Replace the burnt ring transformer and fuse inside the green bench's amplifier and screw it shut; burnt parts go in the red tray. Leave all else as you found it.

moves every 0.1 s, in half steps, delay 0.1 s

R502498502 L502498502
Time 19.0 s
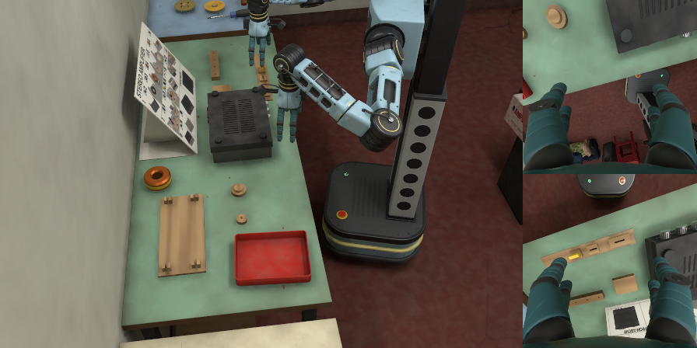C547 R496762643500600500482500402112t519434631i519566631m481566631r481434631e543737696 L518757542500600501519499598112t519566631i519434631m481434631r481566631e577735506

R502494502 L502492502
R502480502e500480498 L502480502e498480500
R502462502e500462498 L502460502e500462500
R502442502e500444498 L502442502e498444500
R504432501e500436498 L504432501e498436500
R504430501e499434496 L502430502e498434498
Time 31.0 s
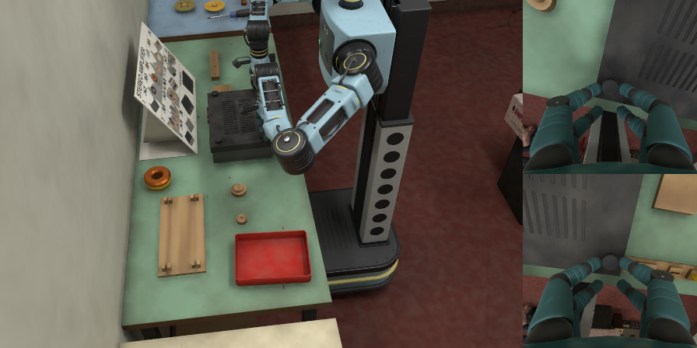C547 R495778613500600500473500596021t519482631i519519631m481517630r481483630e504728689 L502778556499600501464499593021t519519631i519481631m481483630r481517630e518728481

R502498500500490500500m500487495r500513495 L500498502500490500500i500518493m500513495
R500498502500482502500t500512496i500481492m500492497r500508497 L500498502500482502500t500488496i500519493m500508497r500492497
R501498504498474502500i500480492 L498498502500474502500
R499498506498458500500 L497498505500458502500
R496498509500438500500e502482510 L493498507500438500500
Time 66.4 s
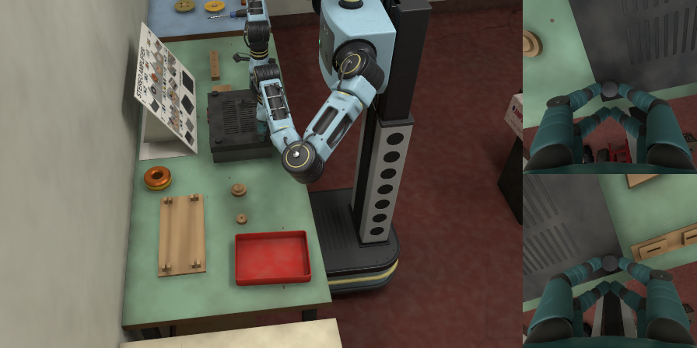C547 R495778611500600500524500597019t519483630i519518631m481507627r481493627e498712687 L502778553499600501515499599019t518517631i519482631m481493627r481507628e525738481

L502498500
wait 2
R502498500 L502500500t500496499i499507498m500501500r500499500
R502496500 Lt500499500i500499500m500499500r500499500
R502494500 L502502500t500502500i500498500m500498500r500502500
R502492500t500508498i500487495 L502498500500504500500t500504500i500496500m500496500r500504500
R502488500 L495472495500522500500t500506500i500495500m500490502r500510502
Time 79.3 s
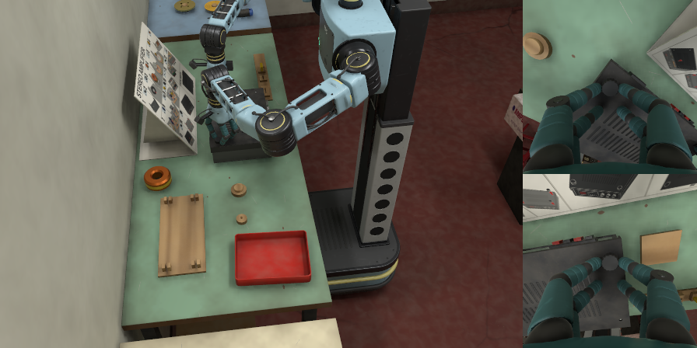C547 R459778608500600500504500600021t519482631i519519631m481518631r481481631e492714678 L465778554499600500431499573021t518519631i519481631m481483631r481518631e508720489

R500500502500490500500t500511496i500483493m500485494r500514494 L502498502500490500500i500518492m500515493
R500498502500482500500t500512496i500481492m500484494r500516494e498492498 L500498502500482500500t500487495i500519492m500511495r500489495
R501498504500474502500t500513495i500480492m500488495 L500498502500474500500m500507497r500493497
R501498506500458502500 L496498503500458500500
R500498510500438500500 L495498505500438500500
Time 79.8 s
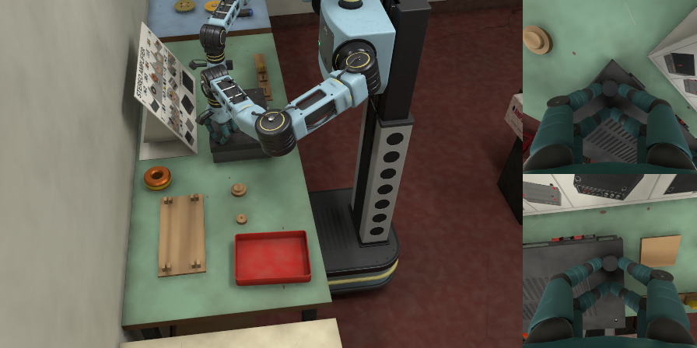C547 R459779609500600500495500600018t519483630i519518631m481506626r481493626e492713678 L465779554499600500425499566018t518517630i519483630m481495626r481507627e508720490

R497498515500408500500 L489498504500408500500
R493498518500380500500 L485498505500380500500e493504514
R489498518500362500500 L482498502500360500500
R485498517500352500500e500490502 L479498498498350500500
R480498514500348502500e497490496 L480498492498348500500
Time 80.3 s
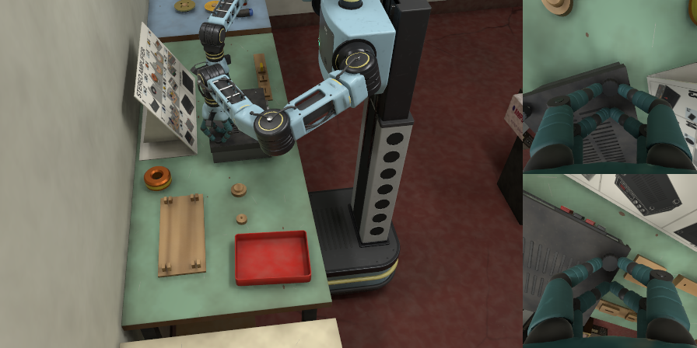C547 R458779611500600500438500578018t519483630i519517630m481506626r481494626e493712680 L462779555500600500401500510018t518517630i519483630m481495627r481507627e507721492

R479498508500348502500e497492496 L482498489498346500500
R478498502500348502500e494494491 L485498485500346500500
R477498499500348500500e491496486 L488498480500346500500
R478498494500346500500e491498484 L493498477500346500500
R482498489500346500500e487496478 L497498476500346500500
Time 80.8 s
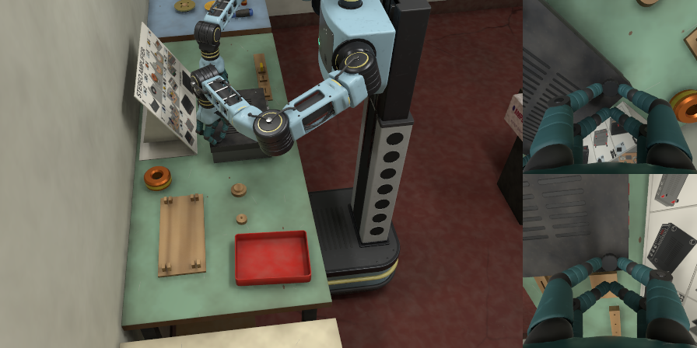C547 R455779612500600500401500486018t519483630i519517630m481506626r481494626e492711679 L457778552500600499441500419018t518517630i519483630m481495627r481507627e507723493

R484498483500346502500e487498476 L503498475498346500500
R488498480500348502500e487496476 L507498474500346500500
R491500477500348502500e487496474 L513498475500346500500
R497500476500348500500 L516498476500346500500
R501498475500348500500 L521498481500346500500
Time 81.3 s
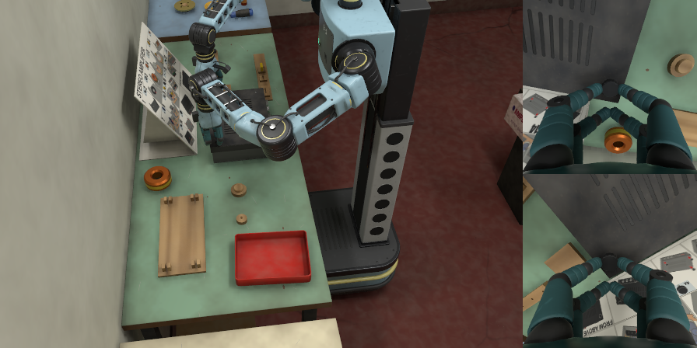C547 R452779610500600500463500407018t519483630i519517630m481506626r481494626e490710675 L457778547501600500541499409018t518517630i519483631m481495627r481507627e509726491

R505498476500348500500 L523498485500346498500
R512498477500348500500 L525498491500346498500
R516498478500348500500e492500483 L525498495500348500500
R521498481500348500500e496496491 L527498501500348500500
R523498485500348500500e496492493 L526500505500348500500
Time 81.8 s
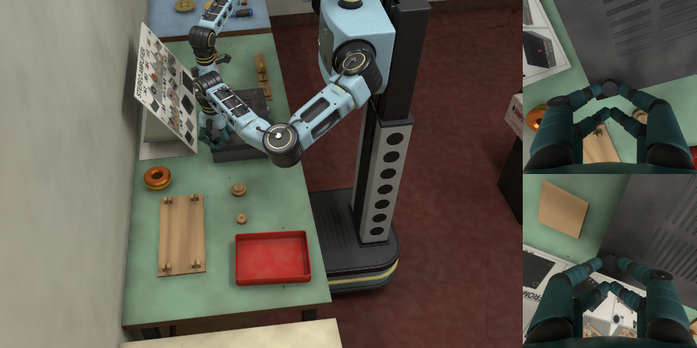C547 R452778606500600500561500421018t519483630i519517630m481506626r481494626e489710672 L462778545501600501599499490018t518517630i519483631m481495627r481507627e513730488

R524498489500348500500e500496500 L524498509500346500500
R525498495500348500500e500494502 L521498514500346500500
R524498499500346500500e504498509 L518498519500346500500
R524498505500346500500e504492511 L514498520500346500500
R522498510500348500500 L509500523500346500500e497524523
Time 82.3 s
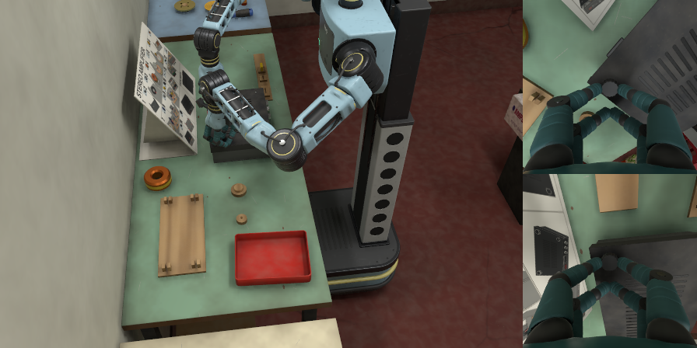C547 R456778605500600500600500502018t519483630i519517630m481506626r481494626e489709672 L466778547500600501567499574018t518517630i519483631m481495627r481507627e515735489

R521498512500356500500 L504500522500354500500t501488496i499520492
R515498511500394500500 L503500516500394500500
R509498506500438500500 L502500508500438500500
hold
Ri499480492
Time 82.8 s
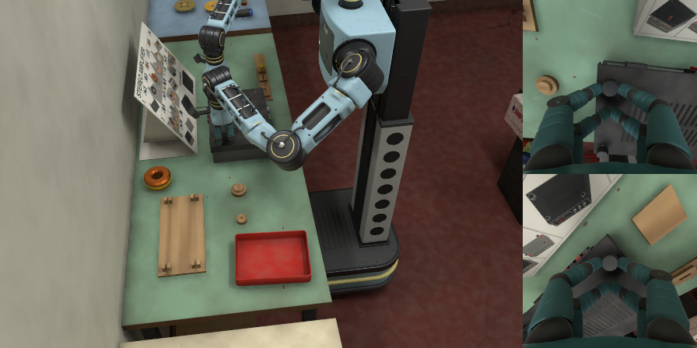C547 R459778607500600500556500583018t519483630i519517631m481506626r481494626e490708675 L467778551499600501477499597018t519517630i519483631m481495627r481507627e515739493

R502498500i499480492
Ri499480492
Ri499480492
Rt500509497i499485494m500495498r500504498 Lt500491497i499515494m500505498r500495498
R502498500500502500500t500503499i500495498m500498499r500502499 L502500498500502500500t500497499i500505498m500502499r500498499
Rt500499500i500501500m500501500r500499500 Lt500501500i500499500m500499500r500501500
R502498500500506500500t500497500i500503500m500503500r500497500 L502500498500506500500t500503500i500497500m500497500r500503500
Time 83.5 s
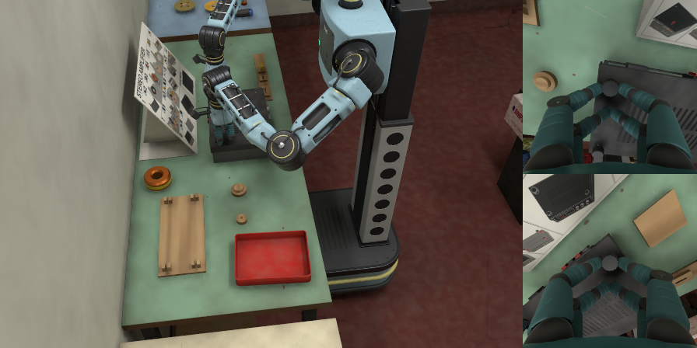C547 R459778607500600500553500585019t519483630i519518631m481506627r481493627e490708675 L467778551499600501474499597019t519518630i519483631m481494627r481507627e515740493

R500498498500516500500t500495500i500505500m500505500r500495500 L503500495500516500500t500505500i500495500m500495500r500505500
R494500493500556500500 L502500489500556500500t500505500i500494500m500489502r500510502
R489500488500602500500t500498500i500502500m500507502r500493502 L503498483500600500500t500505500i500496500m500487503r500512503
R483500487500638500500t500499500i500501500m500509503r500491503e492506483 L500498480500634500500t500501500m500489503r500510503
R480498490500654500500m500510503r500491503e492502483 L496500478500652500500m500492502r500507502
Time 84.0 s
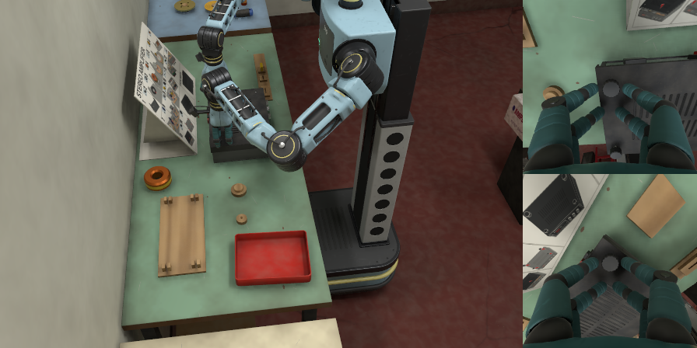C547 R458778606500600500578500563029t519478631i519523631m481513627r481487627e489709674 L467779549499600501507499600032t519525631i519477631m481483629r481517629e515738492

R479498496500660500500i500501500m500508502r500492502e492502483 L490500480500658500500
R478498500500660500500m500506502r500495502e496500491 L486500482500660500500m500497501r500503501
R479498506500662500500t500499500r500496501 L483498485500658500500
R480500510500662500500r500498501 L480496490500658500500
R483500516500662500500 L477496497500658500500
